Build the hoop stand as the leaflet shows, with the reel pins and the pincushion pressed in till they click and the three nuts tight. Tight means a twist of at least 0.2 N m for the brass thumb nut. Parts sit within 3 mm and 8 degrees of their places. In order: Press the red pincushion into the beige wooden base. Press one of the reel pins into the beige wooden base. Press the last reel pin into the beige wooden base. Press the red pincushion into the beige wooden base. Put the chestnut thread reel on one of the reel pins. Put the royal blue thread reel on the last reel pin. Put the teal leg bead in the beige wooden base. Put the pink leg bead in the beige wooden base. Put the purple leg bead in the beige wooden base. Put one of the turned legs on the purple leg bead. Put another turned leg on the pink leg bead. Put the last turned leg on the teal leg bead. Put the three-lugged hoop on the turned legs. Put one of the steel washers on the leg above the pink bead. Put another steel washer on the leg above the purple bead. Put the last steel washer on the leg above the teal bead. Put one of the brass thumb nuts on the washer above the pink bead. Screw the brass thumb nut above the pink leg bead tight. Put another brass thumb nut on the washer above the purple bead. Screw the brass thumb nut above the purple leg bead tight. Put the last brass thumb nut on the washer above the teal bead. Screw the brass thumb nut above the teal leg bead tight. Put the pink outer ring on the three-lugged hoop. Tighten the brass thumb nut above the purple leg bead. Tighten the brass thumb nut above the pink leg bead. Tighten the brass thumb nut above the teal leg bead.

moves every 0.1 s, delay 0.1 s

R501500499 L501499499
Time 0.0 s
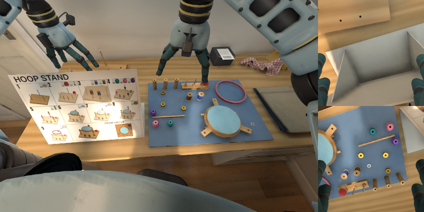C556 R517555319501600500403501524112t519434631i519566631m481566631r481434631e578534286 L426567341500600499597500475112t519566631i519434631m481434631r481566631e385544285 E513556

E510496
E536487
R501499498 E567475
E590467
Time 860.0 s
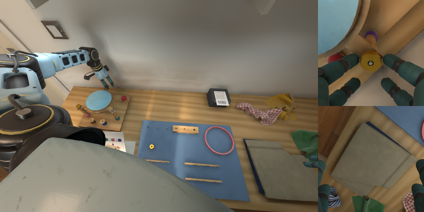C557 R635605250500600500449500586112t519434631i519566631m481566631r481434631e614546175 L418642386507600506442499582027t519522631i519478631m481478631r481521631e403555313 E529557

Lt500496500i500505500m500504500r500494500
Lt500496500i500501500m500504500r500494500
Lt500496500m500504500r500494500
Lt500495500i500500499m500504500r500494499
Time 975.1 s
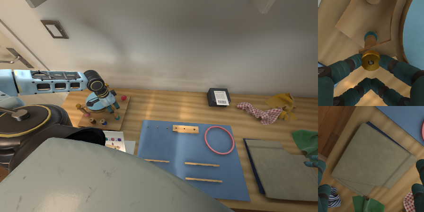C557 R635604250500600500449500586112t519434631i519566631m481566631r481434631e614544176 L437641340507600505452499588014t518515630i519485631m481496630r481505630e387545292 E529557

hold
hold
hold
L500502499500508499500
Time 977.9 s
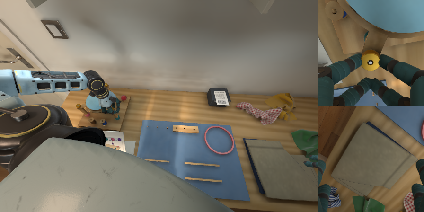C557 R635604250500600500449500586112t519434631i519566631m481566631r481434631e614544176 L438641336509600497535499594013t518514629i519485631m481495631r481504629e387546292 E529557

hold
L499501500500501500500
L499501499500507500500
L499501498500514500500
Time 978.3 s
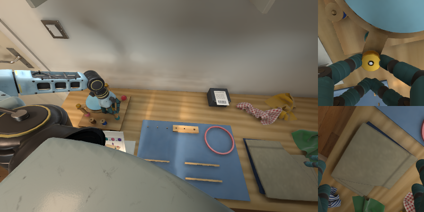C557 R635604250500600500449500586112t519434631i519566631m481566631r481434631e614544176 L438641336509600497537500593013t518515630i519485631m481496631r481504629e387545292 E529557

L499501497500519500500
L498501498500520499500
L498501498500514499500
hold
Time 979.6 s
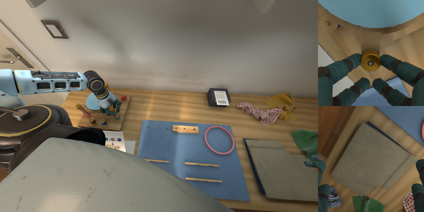C557 R635604250500600500449500586112t519434631i519566631m481566631r481434631e614544176 L438641335508600495559499581023t518521630i519481632m481487631r481513630e387545292 E529557

Li500498500
hold
hold
hold
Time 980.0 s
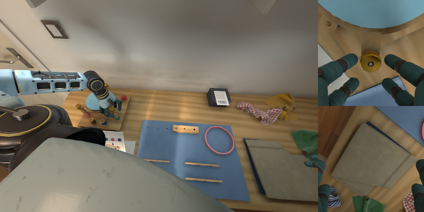C557 R635604250500600500449500586112t519434631i519566631m481566631r481434631e614544176 L438641335508600495559499581033t518525631i519475631m481476631r481524631e387545292 E529557

hold
hold
L500499499
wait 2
L500499499
Lr500501500
hold
L500500499500499500500
L500500500500492500500
L501500501500483500500
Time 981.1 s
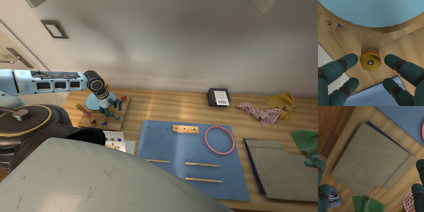C557 R635604250500600500449500586112t519434631i519566631m481566631r481434631e614544176 L438641335508600495558499582033t518525631i519475631m481476631r481524631e387545292 E529557

L501500503500472500500
L502499504500464500500
L501499505500459500500
L501499505500458500500
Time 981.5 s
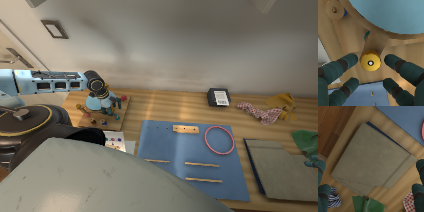C557 R635604250500600500449500586112t519434631i519566631m481566631r481434631e614544176 L439641336509600498525499597033t518525631i519475631m481475631r481525631e387545292 E529557

L500499505500457500500
L499499505500457500500e499502499
L497500505500457500500e498503498
L496500505500458500500
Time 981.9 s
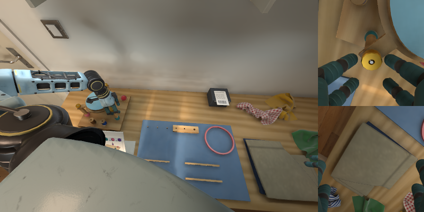C557 R635604250500600500449500586112t519434631i519566631m481566631r481434631e614543176 L438641339509600503472500596033t518525631i519475631m481475631r481525631e387545292 E529557

L495500504500458500500
L494501503500458500500
L494501503500464500500
L495500502500471500500
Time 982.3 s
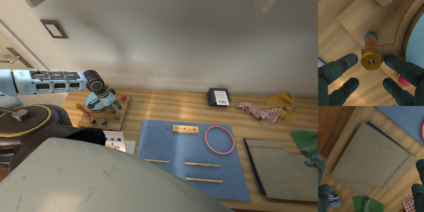C557 R635604250500600500449500586112t519434631i519566631m481566631r481434631e614543176 L436640341506600507428499569033t518525631i519475631m481475631r481525631e386545291 E529557

L497500500500483500500
L498500499500492500500
L499500499
hold
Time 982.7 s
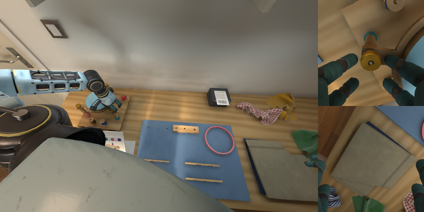C557 R635604250500600500449500586112t519434631i519566631m481566631r481434631e614543176 L436640341504600508415499553033t518525631i519475631m481475631r481525631e387545291 E529557

hold
Lt500495500i500506500m500505500r500496500
L500501499
Lt500495500i500506500m500505500r500496500
Lt500495500i500506499m500505500r500496500
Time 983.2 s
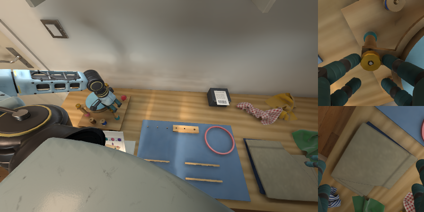C557 R635604250500600500449500586112t519434631i519566631m481566631r481434631e614544176 L436640341504600508415499553025t518521631i519480631m481479631r481522631e387545292 E529557

L500501500t500495500i500506499m500505500r500496500
Lt500495500i500506499m500505500r500496500
Lt501500500i500505500m500505500r500496500
Lt500501500i500499500m500505500r500496500
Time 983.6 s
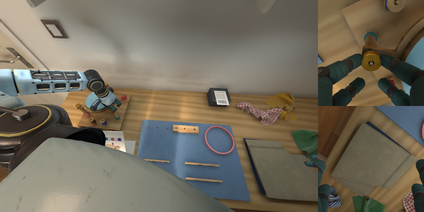C557 R635604250500600500449500586112t519434631i519566631m481566631r481434631e614544176 L436640341504600508415499553018t518517631i519483631m481485631r481517631e387545292 E529557

Li500499500m500505500r500496500
Lm500505500r500496500
Lm500505500r500496500
Li500501500m500505500r500496500
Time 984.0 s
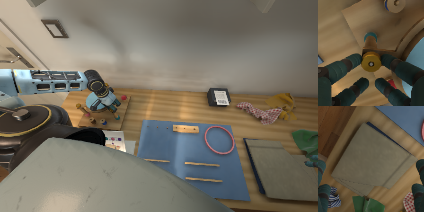C557 R635604250500600500449500586112t519434631i519566631m481566631r481434631e614544176 L436640341504600508415499553022t519519631i519481631m481490631r481513631e387545292 E529557

Lt500499500m500505500r500496500
Lr500496500
Lr500496500
Lt500499500r500495500
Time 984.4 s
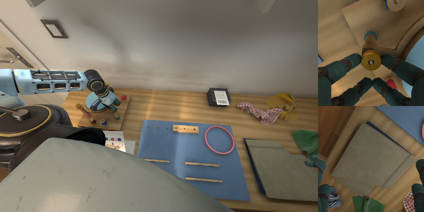C557 R635604250500600500449500586112t519434631i519566631m481566631r481434631e614544176 L436640342504600508415499553023t519520631i519480632m481495631r481509631e387545292 E529557

Lt500497499i500506498m500505498r500497498
Lt500493498i500512496m500510495r500492496
Lt500489496i500517494m500515492r500487493
Lm500514493r500487494
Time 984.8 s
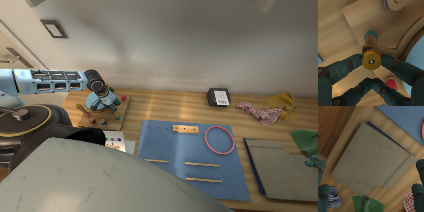C557 R635604250500600500449500586112t519434631i519566631m481566631r481434631e614544176 L436640342504600508415499553015t518516630i519485630m481497630r481507630e387545292 E529557

L498501497500501500500
L499501496500506500500
L499500495500512500500r500486493
L500500495500516500500t500493498
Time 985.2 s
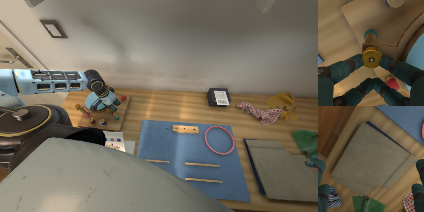C557 R635604250500600500449500586112t519434631i519566631m481566631r481434631e614543175 L436641341504600508418499557012t518515629i519486630m481499630r481508631e386545292 E529557

L499500496500515500500
L499500497500511500500
hold
L498501498i500512495r500486493
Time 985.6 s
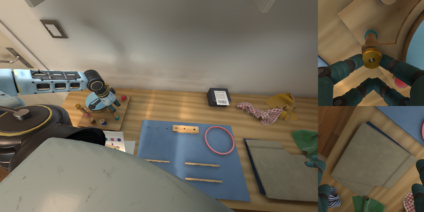C557 R635604250500600500449500586112t519434631i519566631m481566631r481434631e614543175 L437640341506600507428500569013t518515630i519486630m481499630r481507631e386545292 E529557

hold
hold
Lt500494498i500510496m500509494r500489494
Lt500498499i500504499m500501498r500498498
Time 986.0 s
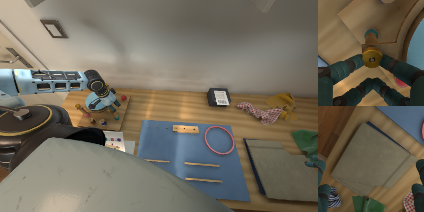C557 R635604250500600500449500586112t519434631i519566631m481566631r481434631e614543176 L437640341506600507428499570012t518515630i519487629m481498630r481507631e386545292 E529557

Lt500505500i500495501m500487500r500510500
Lt500512501i500487501m500479501r500517501
Lm500480501r500515501
Lt500505501i500494501m500487501
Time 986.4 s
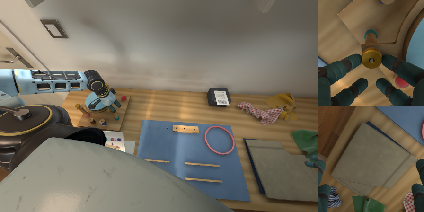C557 R635604250500600500449500586112t519434631i519566631m481566631r481434631e614543176 L437641341506600507428499570027t518522630i519479631m481485630r481518631e387545292 E529557

Lt500500501
hold
hold
hold
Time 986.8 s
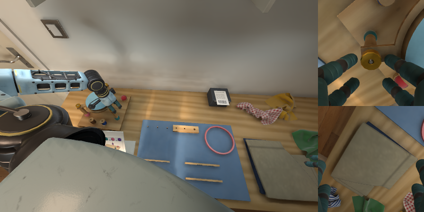C557 R635604250500600500449500586112t519434631i519566631m481566631r481434631e614544176 L437640341505600507428499570033t518524631i519475631m481476631r481524631e387545292 E529557

hold
L500501499500503499500
L500501498500508499500
L500501498500513499500
L501501497500516499500
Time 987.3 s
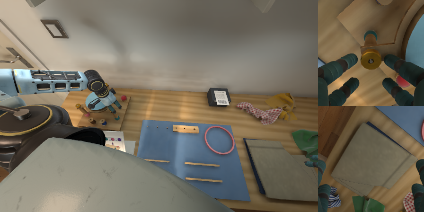C557 R635604250500600500449500586112t519434631i519566631m481566631r481434631e614544176 L437640341506600507433499574033t518524631i519475631m481476631r481524631e387545292 E529557

L501501497500518499500
L501501497500519499500
L501501497500519500500
L501501497500518500500
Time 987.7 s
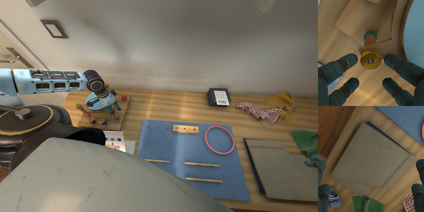C557 R635604250500600500449500586112t519434631i519566631m481566631r481434631e614544176 L438640340508600505451499587033t518524631i519475631m481476631r481524631e387545292 E529557

L501501497500516500500
Re500499500 L500501498500513499500e499503498
hold
L499500499
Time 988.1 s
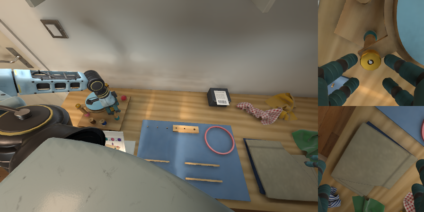C557 R635604250500600500449500586112t519434631i519566631m481566631r481434631e614543176 L438641339508600504468499595033t518524631i519475631m481476631r481524631e387545292 E529557

L499500498500501500500
hold
hold
L500499499
Lt500494500i500506500m500505500r500494500
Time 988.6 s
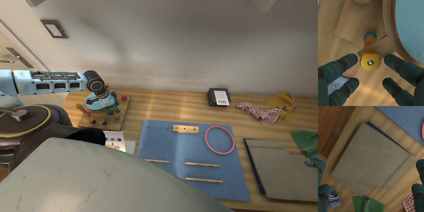C557 R635604250500600500449500586112t519434631i519566631m481566631r481434631e614543176 L438641339508600503470499595033t518524631i519475631m481476631r481524631e387545291 E529557

L499499499
Lt500494500i500506500m500505500
Lt501500500i500506500m500505500r500494500
Li500506500m500505500r500495500
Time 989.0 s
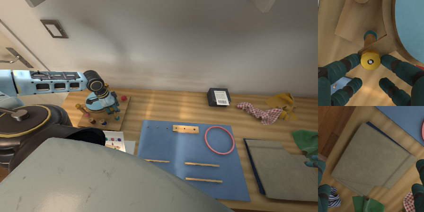C557 R635604250500600500449500586112t519434631i519566631m481566631r481434631e614543176 L438640339509600503470499595023t518520632i519480632m481481631r481519631e386545291 E529557

Li500506499m500505500r500494500
Li500507499m500505500r500494500
Li500507499m500505500r500494500
Lm500505500r500494500
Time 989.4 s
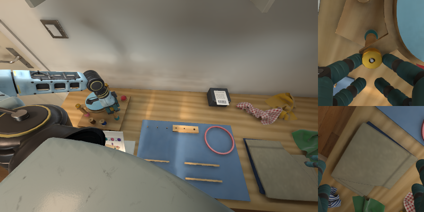C557 R635604250500600500449500586112t519434631i519566631m481566631r481434631e614543176 L438640339509600503469499595022t519522632i519484632m481486631r481512631e386545291 E529557

Li500507499m500505500r500494500
Lm500505500r500495500
Li500501500m500505500
Lt500497499i500504498m500502499r500497499
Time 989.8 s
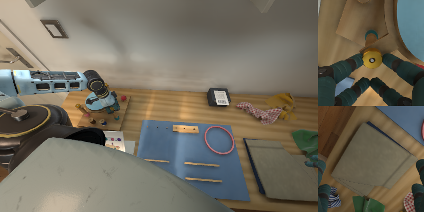C557 R635604250500600500449500586112t519434631i519566631m481566631r481434631e614543176 L438640339508600503469499595019t519521632i519486632m481492631r481506632e386545292 E529557

Lt499493498i500511496m500507497r500492496
Lt499494499i500503499m500503499r500498499
Lt500495500i500502499m500503500
hold
Lt500499500i500504499m500502499r500498499
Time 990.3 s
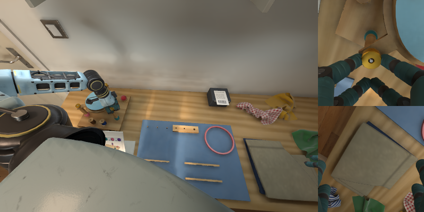C557 R635604250500600500449500586112t519434631i519566631m481566631r481434631e614543176 L438640339508600503469499595017t519517631i519484632m481493631r481506631e386545292 E529557

Lt500495498i500511496m500508496r500491496
Lt500491497i500517494m500513494r500486494
L498502498500501499500t500495500i500502499m500502500r500499500
L498501498500508499500t500498499i500505498m500504498r500496498
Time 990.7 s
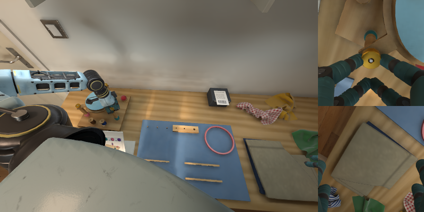C557 R635604250500600500449500586112t519434631i519566631m481566631r481434631e614543176 L438640339508600503469499595014t519516631i519486631m481495631r481504631e386545291 E529557

L499502497500514499500t500490496i500518492m500515492r500484491
L499501498500513500500t500481491i500530484m500527483r500472482
Lt500477489i500536478m500532477r500467476
Lt500479490i500534479
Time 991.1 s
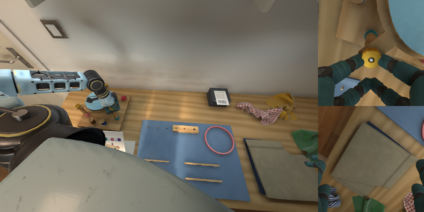C557 R635604250500600500449500586112t519434631i519566631m481566631r481434631e614543176 L439640338509600502482500598011t519514630i519487631m481496630r481503631e386545292 E529557

hold
Lr500469477
Lt500482491i500532481m500529479r500470478
Lt500492497i500516493m500515492r500484492
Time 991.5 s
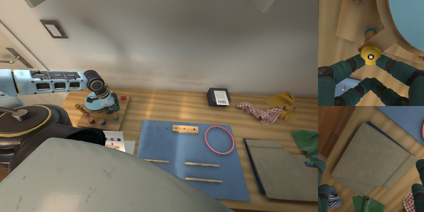C557 R635604250500600500449500586112t519434631i519566631m481566631r481434631e614543176 L439640338509600502483500599008t518512629i519488631m481496630r481503631e386545292 E529557

Lt500501500i500499500m500499500r500501500
Lt500516504i500483503m500486500r500515500
Lt500525504i500473504m500481500r500520500
Lt500514502i500473502r500518500
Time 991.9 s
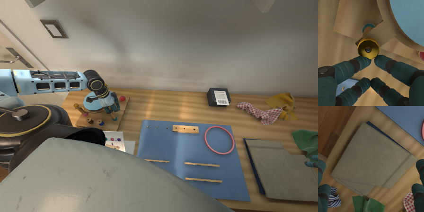C557 R635604250500600500449500586112t519434631i519566631m481566631r481434631e614543176 L438640338509600502483500599010t518516629i519489629m481489631r481510631e386545291 E529557

Lt500504501i500479501m500490500
Li500498500
Lt500499500i500506500
Li500508500
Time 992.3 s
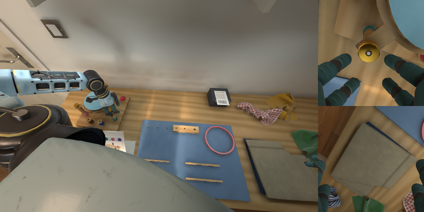C557 R635604250500600500449500586112t519434631i519566631m481566631r481434631e614543176 L438640338509600502483500599039t518524631i519469631m481476631r481524631e387545292 E529557

L500500499
hold
hold
hold
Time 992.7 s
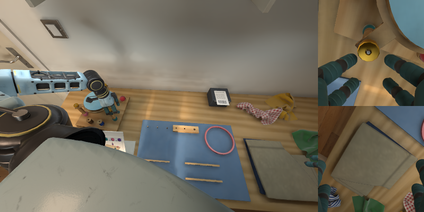C557 R635604250500600500449500586112t519434631i519566631m481566631r481434631e614543176 L438640338509600502483500599033t518525631i519475631m481476631r481525631e387545291 E529557

Lm500499500
L500496500
L499493500
L499490499
L498489499500498500500
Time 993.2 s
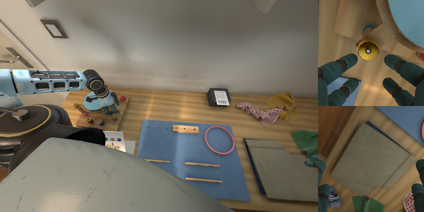C557 R635604250500600500449500586112t519434631i519566631m481566631r481434631e614543176 L438639338509600502483500599033t518525631i519475631m481475631r481525631e386545291 E529557

L497490500500490500500
L496493502500479500500
L495497503500465500500
L494499504500453500500
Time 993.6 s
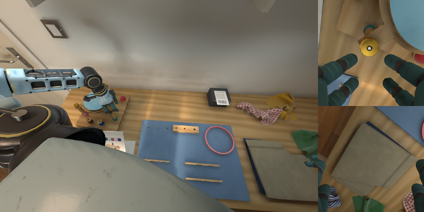C557 R635604250500600500449500586112t519434631i519566631m481566631r481434631e614543176 L437636339508600503472500596033t518525631i519475631m481475631r481525631e386544289 E529557

L493500504501446500500
L492500504501444500500e498503496
L491500502500443500500
L490499500500443500500
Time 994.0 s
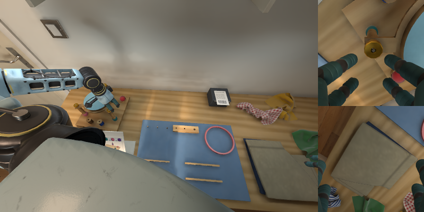C557 R635604250500600500449500586112t519434631i519566631m481566631r481434631e614543176 L435636340505600508421499561033t518525631i519475631m481475631r481525631e385543288 E529557

L488499498500443500500
L487499498500443500500
L488500497500443500500
L489500495500443500500e498502497
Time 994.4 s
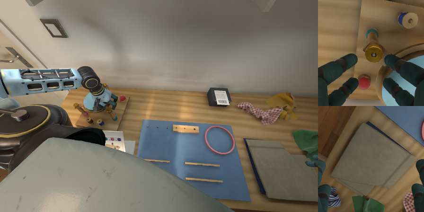C557 R635603250500600500449500586112t519434631i519566631m481566631r481434631e614543176 L430635340499600509400499495033t518525631i519475631m481475631r481525631e385543287 E529557

L491500494500443500500e499504497
L492500494501444500500
L494500493500444500500
L495500492500443500500
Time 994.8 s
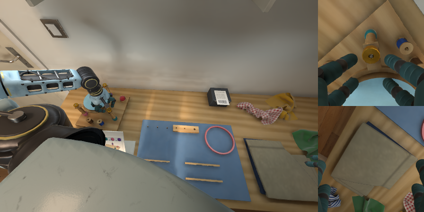C557 R635603250500600500449500586112t519434631i519566631m481566631r481434631e614543176 L427635338493600506428499431033t518525631i519475631m481475631r481525631e385544286 E529557

L497500491500443500500
L499500491500443500500
L501499491500443500500e499504500
L502499492500443500500e499505499
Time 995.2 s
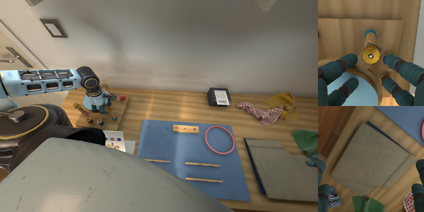C557 R635603250500600500449500586112t519434631i519566631m481566631r481434631e614543176 L426635335491600500491499400033t518525631i519475631m481475631r481525631e385544286 E529557

L503499493500444500500
L503500492500444500500
L505500493500443500500
L506501493500445500500
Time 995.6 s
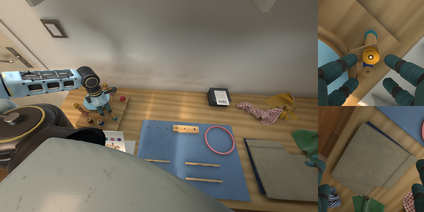C557 R635603250500600500449500586112t519434631i519566631m481566631r481434631e614543176 L427635332493600494558499419033t518525631i519475631m481475631r481525631e385545286 E529557

L506503495500453500500
Re501500500 L505505497500464500500e500504501
L502508498500479500500
L500510499
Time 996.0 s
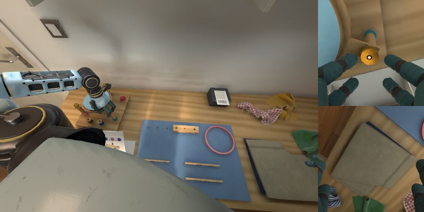C557 R635604250500600500449500586112t519434631i519566631m481566631r481434631e614543176 L430637331497600491594499466033t518525631i519475631m481475631r481525631e385546286 E529557

L499510498
L499508498
hold
hold
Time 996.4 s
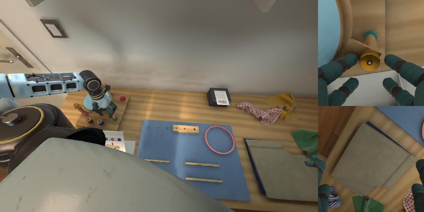C557 R635604250500600500449500586112t519434631i519566631m481566631r481434631e614543176 L430640331498600491596499474033t518525631i519475631m481475631r481525631e385547288 E529557

L500502499500500500500
hold
hold
hold
